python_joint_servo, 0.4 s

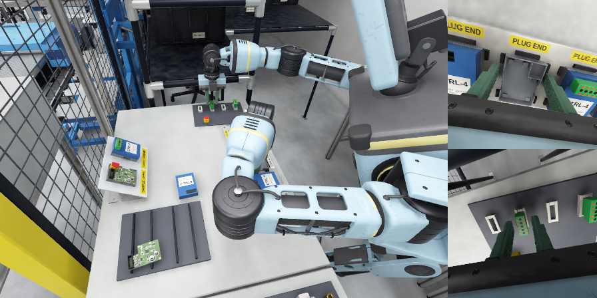R joints 119 16 -87 41 -93 92 -95, 688 -214 47, 0 -1 -100, -86 -51 0, 29. L joints 116 25 -88 114 87 -91 123, 420 58 26, 0 0 -100, 56 -83 0, 73. Torso joints 376. Base. Camera 334 603 624, 24 -67 -70, -93 -36 3
right.servo_j([2.078, 0.282, -1.520, 0.721, -1.616, 1.603, -1.665])
right.gripper.move(0.029)
left.servo_j([2.021, 0.434, -1.543, 1.985, 1.525, -1.592, 2.142])
left.gripper.move(0.073)
torso.move(0.376)
base.move(0.000, 0.000, 0.000)

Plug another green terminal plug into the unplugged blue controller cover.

right.servo_j([2.069, 0.282, -1.522, 0.722, -1.619, 1.594, -1.664])
right.gripper.move(0.007)
left.servo_j([2.077, 0.462, -1.483, 1.987, 1.605, -1.649, 2.128])
